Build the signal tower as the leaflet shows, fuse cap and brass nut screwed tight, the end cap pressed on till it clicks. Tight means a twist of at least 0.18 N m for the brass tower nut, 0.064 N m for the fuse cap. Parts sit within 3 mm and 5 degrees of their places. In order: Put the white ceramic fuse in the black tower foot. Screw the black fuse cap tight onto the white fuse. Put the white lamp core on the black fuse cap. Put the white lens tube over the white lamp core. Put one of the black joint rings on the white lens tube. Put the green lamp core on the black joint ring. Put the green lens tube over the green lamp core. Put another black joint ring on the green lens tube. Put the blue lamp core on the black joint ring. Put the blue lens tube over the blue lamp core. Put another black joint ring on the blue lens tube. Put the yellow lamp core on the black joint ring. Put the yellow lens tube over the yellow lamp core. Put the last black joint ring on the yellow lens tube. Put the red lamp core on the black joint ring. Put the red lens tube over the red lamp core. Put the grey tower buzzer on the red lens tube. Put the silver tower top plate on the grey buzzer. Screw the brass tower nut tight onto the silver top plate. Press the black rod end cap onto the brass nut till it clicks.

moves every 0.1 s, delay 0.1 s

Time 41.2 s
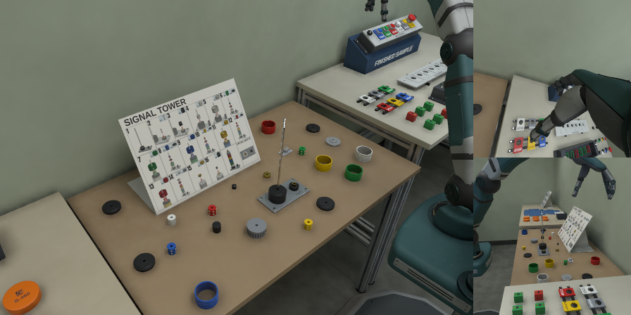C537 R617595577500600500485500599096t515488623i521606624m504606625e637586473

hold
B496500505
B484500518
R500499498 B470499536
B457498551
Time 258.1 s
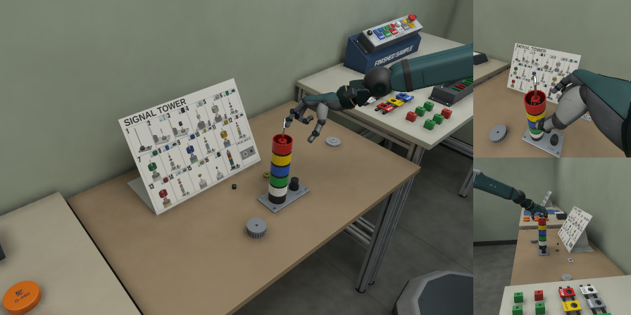C537 R544643471453581466434493575047t515504624i515589625m506543574e672580449

R508495487512488496500
R505497486512488497500
R502498485512487497500
R499500485512487496500
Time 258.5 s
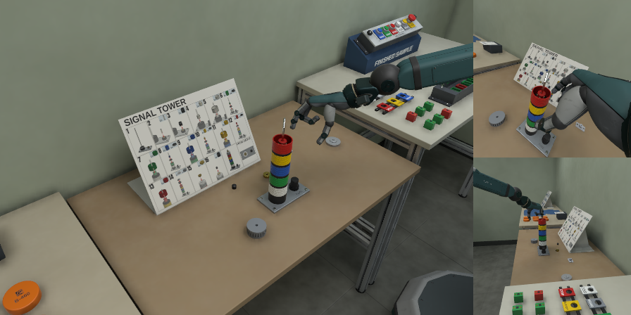C537 R548641465462589475422484560047t515504624i515589625m506543574e676578447

R495504484512487496500
R493506483512487496500
R491507483511487496500
R488509483511487496500
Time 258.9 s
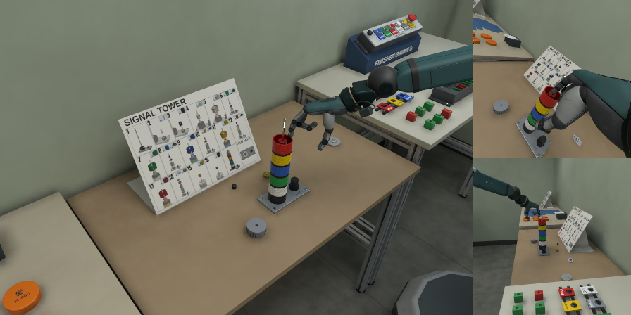C537 R546643459472595485410480540047t515504624i515589625m506543574e673579446

R487512483511487496500
R486514482511486496500
R486515480511486496500
R485516480510486496500
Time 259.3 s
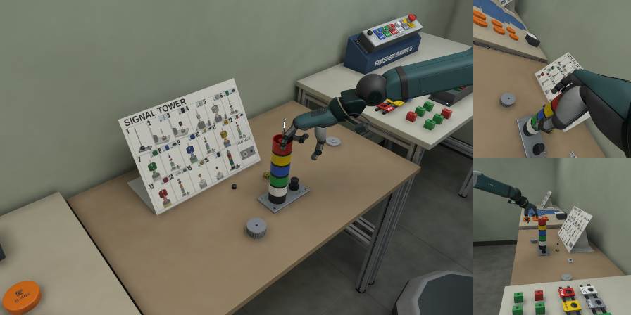C537 R540649452480598497403481517047t515504624i515589625m506543574e666583444

R486518481510486497500
R487519483510486498500
R487521483511486498500
R487522484511486498500
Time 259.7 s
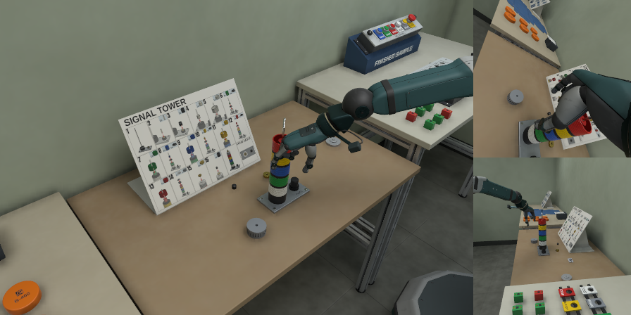C537 R534658445485598511401486491047t515504624i515589625m506543574e656590442

R488523484511486499500
R489523485511487499500
R488523486511487500500
R487524486511486501500
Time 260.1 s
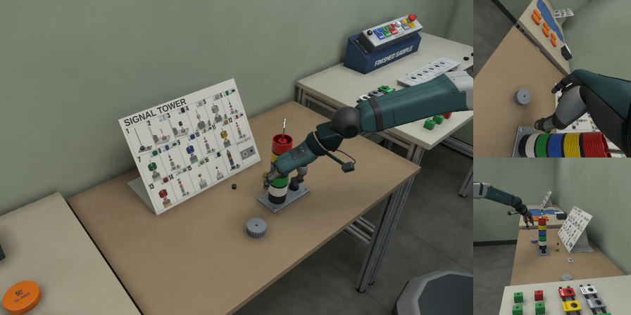C537 R529667439484596522405491471047t515504624i515589625m506543574e651595440

R488525487511486502500
R489525487511487503500
R491524487511487504500
R492522487511487504500
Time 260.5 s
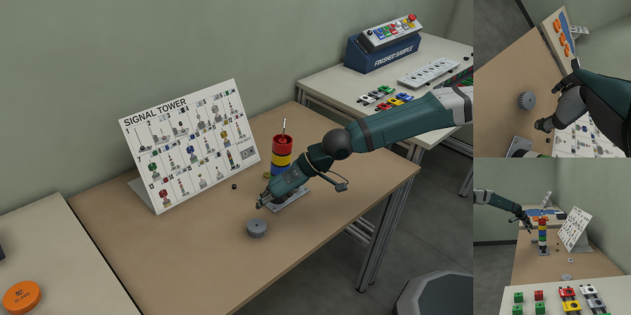C537 R523677434475591534413495451047t515504624i515589625m506543574e645602437

R493520489510489503500
R494516491508491503500
R496512493506493502500
R497508495504495502500
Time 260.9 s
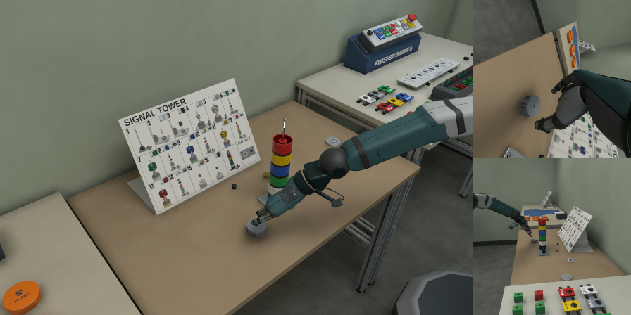C537 R520686430465584542423499436047t515504624i515589625m506543574e641607435

R498505498
R499502499501499500500
hold
hold
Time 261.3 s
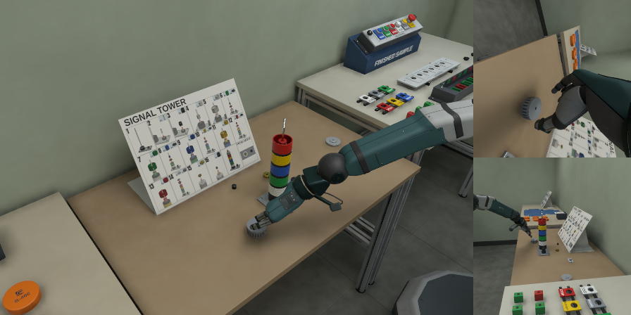C537 R519687430463582543425500434047t515504624i515589625m506543574e640608434

R499505502
R497511504500501501500
R494517506
R493521508500501500500
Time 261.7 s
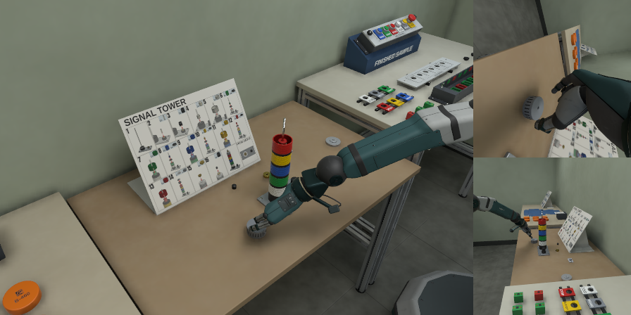C537 R518690431463582543424500435047t515504624i515589625m506543574e640610434

R493521508500501500500
R494518507500501500500
R496513505500501500500
R498509503
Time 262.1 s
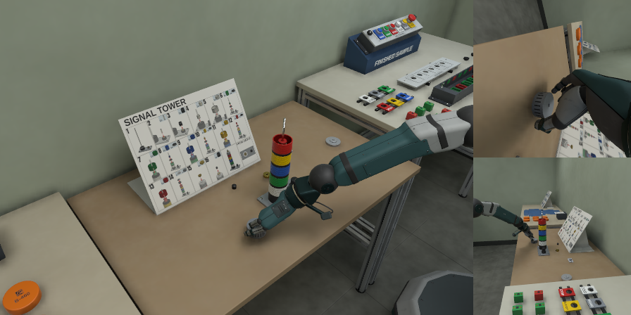C537 R515699434464582544423500436047t515504624i515589625m506543574e635617436

R499505501
hold
R500500500
hold
Rt500505500i500495500
hold
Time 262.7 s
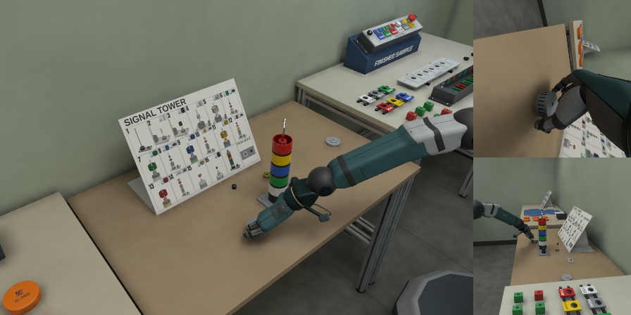C537 R515700434464582544423500436047t515504624i515589625m506543574e635618436

Rt500505500i500495500
Rt500504500i500495500
Rt500504500i500495500
Rt500504500i500495500
